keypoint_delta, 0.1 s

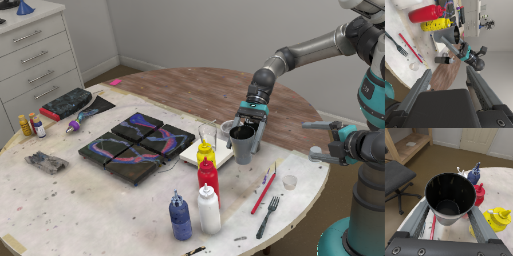R 59 742 1010, -40 55 -74, -88 0 48, 64. L 228 648 881, -49 41 77, -22 -91 34, 72. Camera 1702, -6 55 84, 99 11 0

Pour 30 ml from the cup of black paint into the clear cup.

R498489534495501503504501499 L500500500
